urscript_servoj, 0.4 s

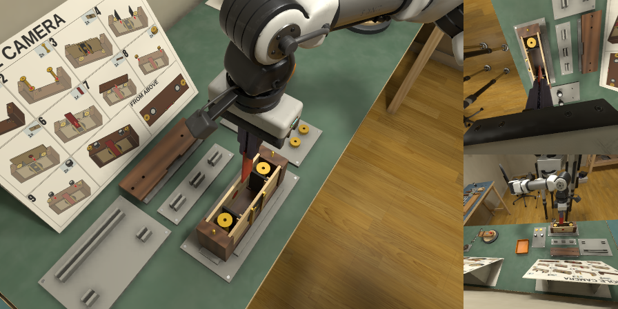R joints 28 108 -70 110 -67 101 -22, 602 222 189, 1 0 -100, 94 34 1, 2. Torso joints 556. Camera 381 416 636, 43 -31 -85, -58 -81 1
servoj([0.4801, 1.8770, -1.2299, 1.9233, -1.1650, 1.7646, -0.3830])
rq_move(251)
set_torso([0.556])

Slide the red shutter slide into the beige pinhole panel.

servoj([0.4906, 1.8804, -1.2100, 2.0295, -1.1288, 1.7355, -0.2855])
rq_move(255)
